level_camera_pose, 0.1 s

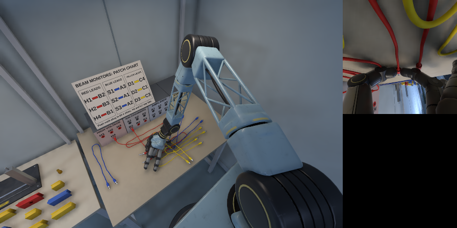R -165 942 492, -59 76 -27, 24 -15 -96, 6, tips 0 -19 158, 30 127 155, 0 11 160, -30 118 163. Camera 952, 0 75 67, 100 0 0
R459735373441576473524485404006t500500500i500500500m500500500r500500500

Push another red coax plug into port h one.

R459735373441576472524484404000t500517491m500475483r500503497
